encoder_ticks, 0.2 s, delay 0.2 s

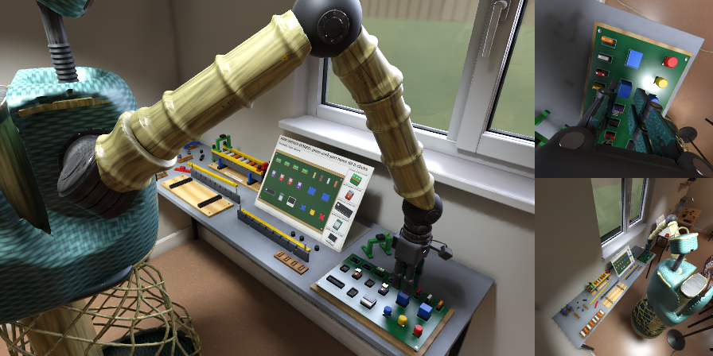R joints 131 21 -10 100 -11 -28 61, 717 -477 831, 1 0 -100, -96 -29 -1, 26. Torso joints 625. Base. Camera 81 -947 1515, 39 79 -47, 89 -45 -1
3543,2285,1931,3184,1920,1725,2740,26,625,0,0,2048

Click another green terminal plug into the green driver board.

3618,2205,1935,3245,1972,1693,2845,26,623,0,0,2048
